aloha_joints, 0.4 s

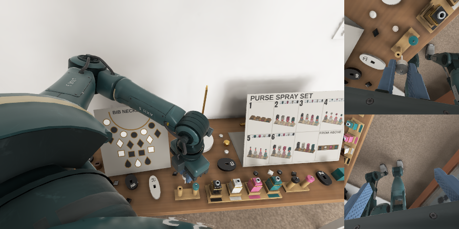R joints -21 137 35 116 -49 77 -137, 373 -242 413, 0 0 -100, 0 -100 0, 110. L joints 76 56 -99 132 -110 81 -116, 308 194 148, 0 1 -100, -25 -97 -1, 21. Torso joints 449. Base. Head 42 42. Camera 91 56 624, 55 50 -67, 67 -74 0
[1.318, 0.984, -1.727, 2.310, -1.924, 1.411, -2.026, 0.19, -0.364, 2.384, 0.605, 2.016, -0.848, 1.342, -2.385, 1.00, 0.449, 0.000, 0.000, 0.000, 0.733, 0.733]

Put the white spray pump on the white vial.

[1.382, 0.728, -1.643, 2.074, -1.787, 1.481, -2.032, 0.00, -0.363, 2.384, 0.605, 2.016, -0.848, 1.342, -2.385, 1.00, 0.449, 0.000, 0.000, 0.000, 0.732, 0.733]
